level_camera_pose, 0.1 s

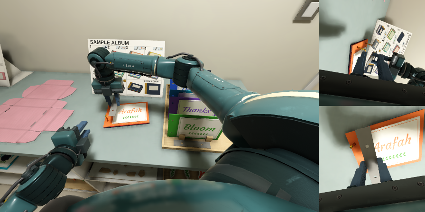R -207 398 432, -1 100 -1, 100 1 9, 27. L -266 375 274, -12 34 93, -4 -94 34, 26. Base. Head -36 44. Camera 486, 0 70 72, 100 0 0
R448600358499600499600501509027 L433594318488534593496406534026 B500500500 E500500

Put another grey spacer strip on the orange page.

R444603358498600499599502512017
